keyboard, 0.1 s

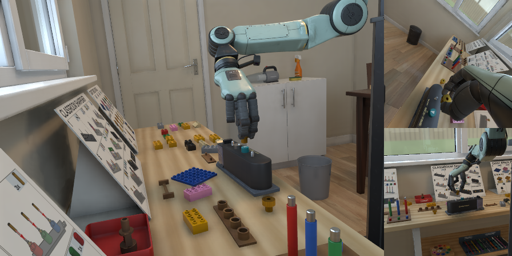R 116 181 743, 0 100 -1, 10 -1 -99, 16, tips 20 37 148, 32 71 150, 8 73 149, -14 52 68. Base. Camera 325, -2 21 98, 100 9 0

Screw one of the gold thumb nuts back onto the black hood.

> a2 w11 q4 x15
